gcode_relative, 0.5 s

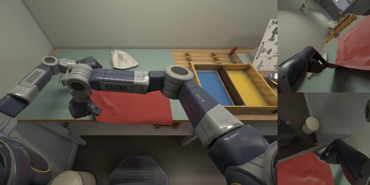R 343 225 932, 33 -15 -93, -53 79 -32, 0, tips 14 43 125, 17 50 125, 7 44 63, -10 42 57, -22 41 52. L 595 220 936, 29 -44 -85, -25 82 -52, 0, tips 14 -42 124, 17 -51 125, 6 -45 62, -11 -43 56, -22 -42 51. Base. Head 0 55. Camera 106 3 1431, 57 0 -82, 0 -100 0

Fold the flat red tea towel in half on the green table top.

T1 G91 G1 X-1.3 Y-4.1 Z5.3 A1.1 B-0.5 C-1.0 S0.0
T1 M100 (ring) -0.9 0.6 -0.3
T1 M100 (little) -0.3 1.0 -0.7
T2 G91 G1 X0.4 Y-4.6 Z6.1 A0.9 B-0.6 C-0.2 S0.6
